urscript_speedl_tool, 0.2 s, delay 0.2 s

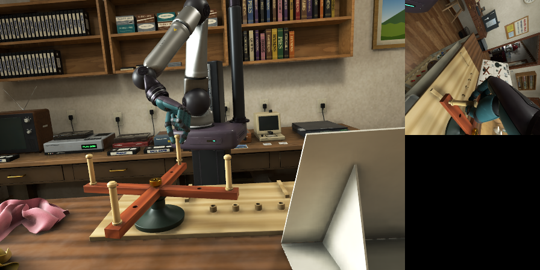R -86 169 825, -7 88 -47, 99 0 -14, 2, tips 15 34 125, 16 58 126, 6 44 68, -10 41 60, -21 40 55. Base. Camera 348, -1 19 98, 100 7 0

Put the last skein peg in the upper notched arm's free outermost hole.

speedl(in_tool([0.012, 0.000, 0.023, 0.00, 0.00, 0.00]), a=5)
rq_move(255)
set_thumb([0.000, 0.000, 0.000])
set_index([0.000, 0.000, 0.000])
set_middle([0.000, 0.000, 0.000])
set_ring([0.000, 0.000, 0.000])
set_little([0.000, 0.000, 0.000])
set_base([0.000, 0.000, 0.00])
